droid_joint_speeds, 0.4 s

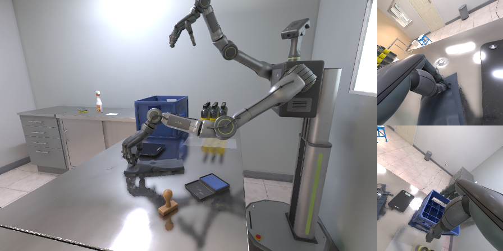R joints 117 -3 40 10 -114 35, 696 140 612, 0 0 -100, 100 0 0, 114, tips 18 -13 147, 25 124 148, 5 125 149, -15 125 145, -33 123 122. L joints 48 29 54 4 -71 34, 856 518 29, 3 2 -100, -80 -60 -4, 0, tips 19 -47 148, 27 -61 150, 6 -58 149, -15 -57 145, -33 -60 130. Torso joints 786. Camera 386 1270 426, 23 -94 -25, -97 -24 -1

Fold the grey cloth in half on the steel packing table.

[0.00, 0.00, 0.00, 0.00, 0.00, 0.00, 0.00, 0.000, 0.000, 0.000, 0.000, 0.000, 0.000, 0.000, 0.000, 0.000, 0.000, 0.000, 0.000, 0.000, 0.000, 0.000, -0.01, -0.02, 0.03, -0.02, -0.02, 0.01, 1.00, 0.000, 0.000, 0.000, 0.000, 0.000, 0.000, 0.000, 0.000, 0.000, 0.000, 0.000, 0.000, 0.000, 0.000, 0.000, 0.000]
